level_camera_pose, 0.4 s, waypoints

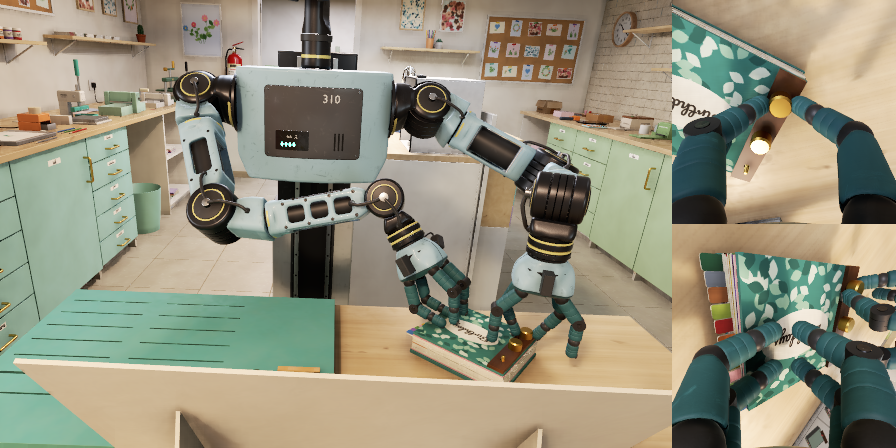R 206 387 668, 51 77 -39, 61 -64 -47, 7, tips 19 -9 129, 19 14 131, -19 14 131, -19 -9 129. L 316 384 610, 0 100 0, 96 0 -29, 15, tips 19 12 132, 19 -19 133, -19 -56 131, -19 56 131. Base. Camera 441, 1 33 94, 100 -4 0
R551597417551577461561436453007t500500500i500500500m500500500r500500500 L579596402500600500596500471015t500500500i500500500m500500500r500500500 B500500500

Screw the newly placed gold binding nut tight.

R551598417551577461561436453012t500494502i500499500r500496502 L579596402500600500596500471000t500487494i500507500
